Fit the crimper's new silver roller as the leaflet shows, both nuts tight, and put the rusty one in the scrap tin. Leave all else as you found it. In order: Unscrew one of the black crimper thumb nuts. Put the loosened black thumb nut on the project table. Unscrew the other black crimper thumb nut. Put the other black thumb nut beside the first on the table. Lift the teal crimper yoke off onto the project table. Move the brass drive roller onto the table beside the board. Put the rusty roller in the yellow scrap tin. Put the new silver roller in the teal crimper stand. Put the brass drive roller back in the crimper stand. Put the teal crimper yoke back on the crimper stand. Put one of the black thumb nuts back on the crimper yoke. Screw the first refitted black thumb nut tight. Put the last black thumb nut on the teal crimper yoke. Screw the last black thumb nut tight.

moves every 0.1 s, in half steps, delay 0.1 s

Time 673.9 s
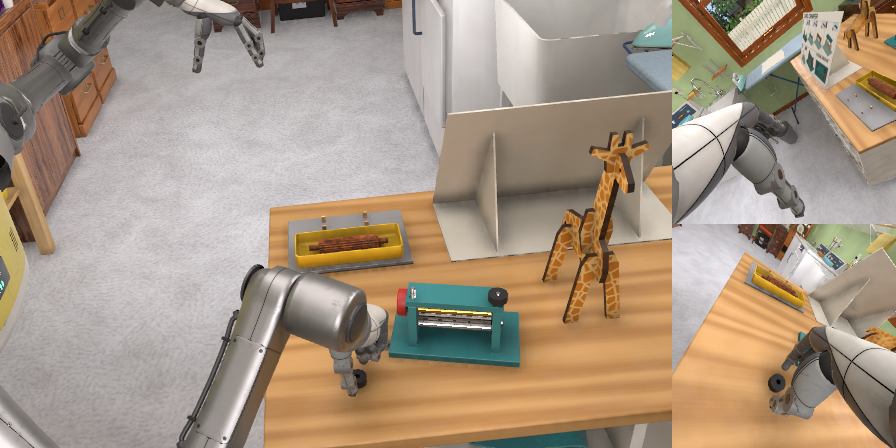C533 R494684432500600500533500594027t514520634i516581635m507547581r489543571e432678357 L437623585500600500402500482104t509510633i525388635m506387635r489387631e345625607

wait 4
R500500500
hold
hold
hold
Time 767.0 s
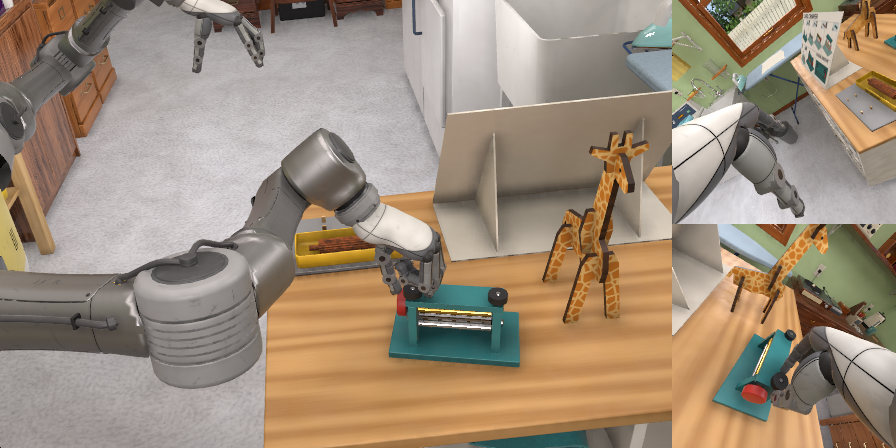C533 R516662450502600502598499482017t515527634i516574635m507546580r489543572e461602366 L437623585500600500402500482104t509510633i525388635m506387635r489387631e345625607

R500500497501436499500
R500498497501436499500
R499498496501438499500
R499498496501438499500
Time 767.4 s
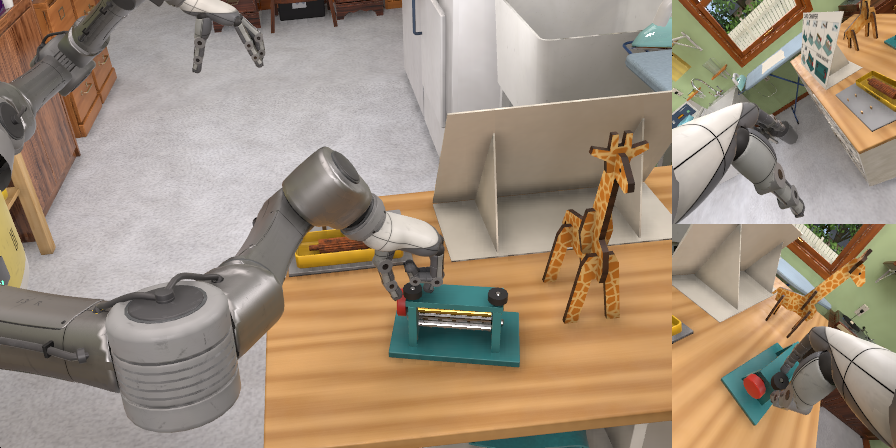C533 R516662450502600502596498529017t515527634i516574635m507546580r489543572e457603357 L437623585500600500402500482104t509510633i525388635m506387635r489387631e345625607

R499498499500516500500
hold
hold
hold
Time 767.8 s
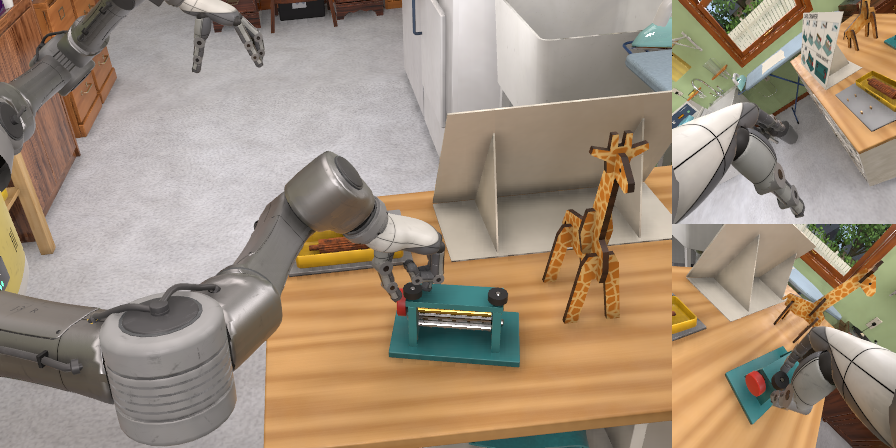C533 R516662450502600502596498528017t515527634i516574635m507546580r489543572e458604358 L437623586500600500402500482104t509510633i525388635m506387635r489387631e345625607

hold
R497498497501504501500t500498500i500502500
R497498497501506501500t499494500i500506500
R499498499500508500500t499491500i500509500
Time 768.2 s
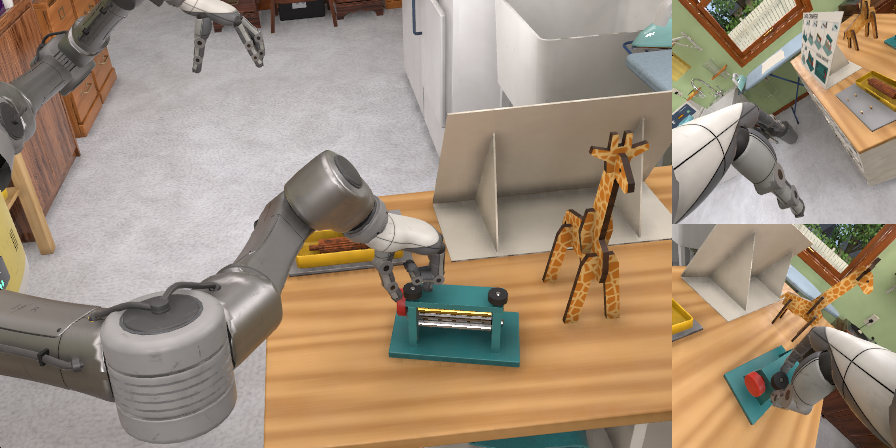C533 R516662450501600502597498526018t515526634i517575635m507547580r489543572e458604358 L437623585500600500402500482104t509510633i525388635m506387635r489387631e345625607

R499498499500508500500t499492500i500508500
R499498499500508500500e504498510
R499498496501510499500e503496508
R500498497501510499500
